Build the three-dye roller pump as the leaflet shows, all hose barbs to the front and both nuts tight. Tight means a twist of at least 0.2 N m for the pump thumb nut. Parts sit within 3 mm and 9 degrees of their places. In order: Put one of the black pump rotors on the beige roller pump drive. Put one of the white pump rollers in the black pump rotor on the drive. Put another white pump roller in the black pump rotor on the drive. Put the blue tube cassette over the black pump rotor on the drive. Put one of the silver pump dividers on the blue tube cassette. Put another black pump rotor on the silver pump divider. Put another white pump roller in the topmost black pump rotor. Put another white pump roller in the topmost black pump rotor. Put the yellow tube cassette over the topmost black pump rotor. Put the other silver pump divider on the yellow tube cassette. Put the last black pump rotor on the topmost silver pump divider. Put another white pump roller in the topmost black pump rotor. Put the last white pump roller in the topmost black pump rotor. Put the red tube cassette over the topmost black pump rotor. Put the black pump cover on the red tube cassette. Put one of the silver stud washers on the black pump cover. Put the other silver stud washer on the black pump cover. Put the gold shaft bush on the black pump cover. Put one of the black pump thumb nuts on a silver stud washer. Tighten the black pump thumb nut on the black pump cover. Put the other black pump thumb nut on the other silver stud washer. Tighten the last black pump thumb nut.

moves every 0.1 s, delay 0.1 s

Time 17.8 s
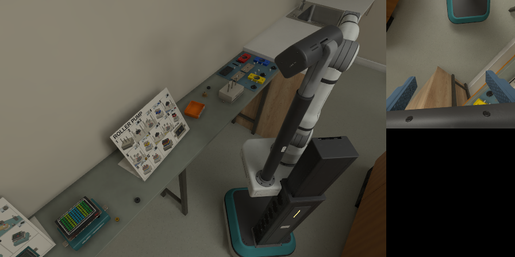C549 R669668497500600500400500494110e621602419

hold
B500500497
B500500491
B500500480
B500500466
R501500500 B500500453
B500500440
R501500499 B500500428
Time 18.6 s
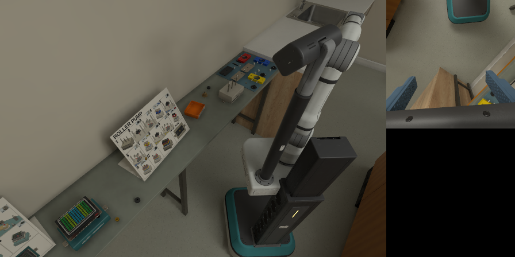C549 R673668495500600500400500499110e622602419

B500500418
B500500406
B501499397
R502501501 B499500388
R500500499500501500500 B499500382
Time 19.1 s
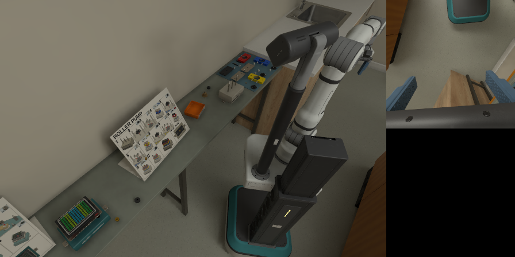C549 R691668483500600500402500519110e625602419

B501498380
R503501501 B501497378
B499501378
B498500379
B502494390
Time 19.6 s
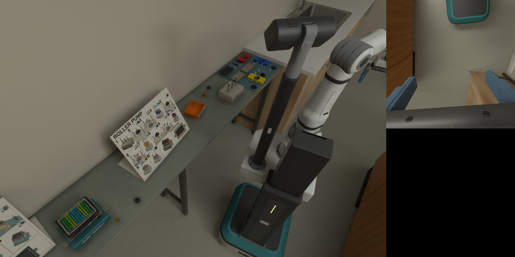C549 R712668457499600500413499549110e629602417

B500497395
B498500401
B500496408
B501493418
R508504500 B499497427
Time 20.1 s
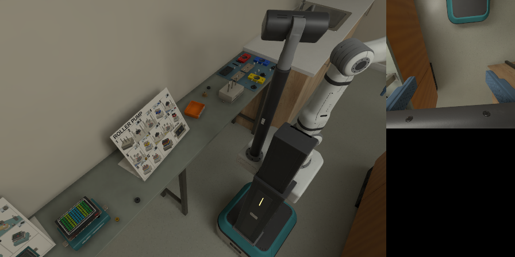C549 R722667429501600500430500572110e633602414

R493497502 B499496434
B500493447
B499494457
R501501501500499500500 B499495467
hold
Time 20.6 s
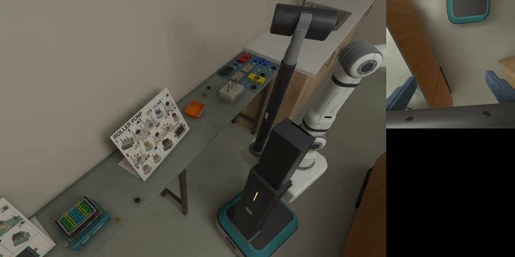C549 R727668413499600501443499582110e634602412

B504493490
R503501501 B508493499
B514494510
B520494523
B526495535
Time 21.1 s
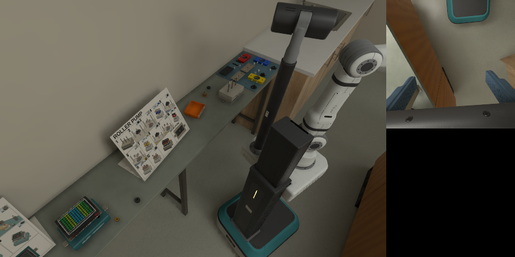C549 R728668412500600501444500583110e637602413

B532496550
B537497564
R500500502 B541498575
B546500584
B550501590
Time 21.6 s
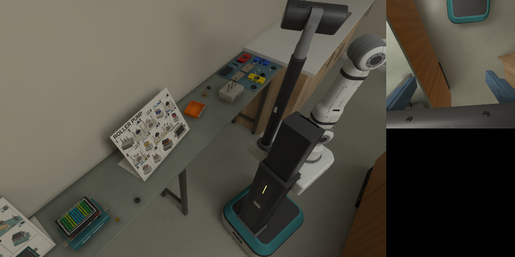C549 R741668428500600501439500580110e649602423

B553503595
B554504597
R499500499 B556506599
R499500500 B558508597
B559509595
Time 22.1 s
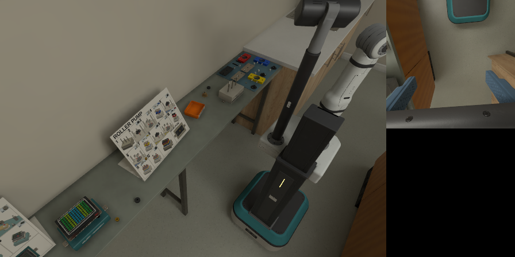C549 R755668466500600501425499566110e665602444

B558509594
B559512590
B559514581
B555510570
B553511565
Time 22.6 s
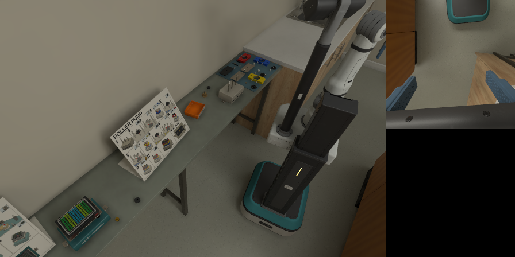C549 R758668518500600500410500544110e679602471

B552515549
R496501507 B546513544
B542511540
B539514531
R498500502 B536515527
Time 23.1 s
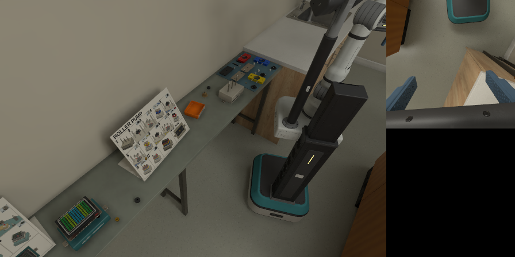C549 R755668556500600500403499524110e686602496

B531514525
B528515520
B523516512
R499500501 B517515505
B511515498
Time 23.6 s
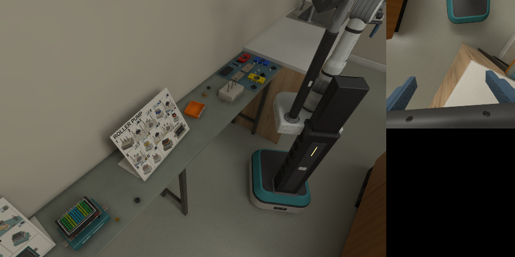C549 R749668578500600500401500514110e687602510

hold
hold
hold
hold
hold
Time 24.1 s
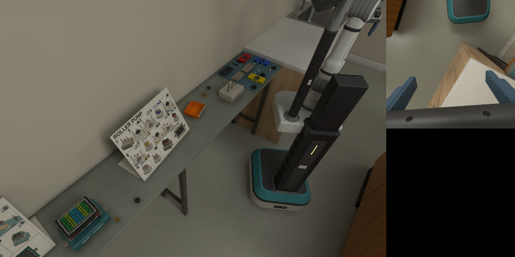C549 R749668581500600500401500513110e687602512

hold
R489502503500498500460 B500500500
R476506506500496500460
R462514509500493500460
R455522513500491500460
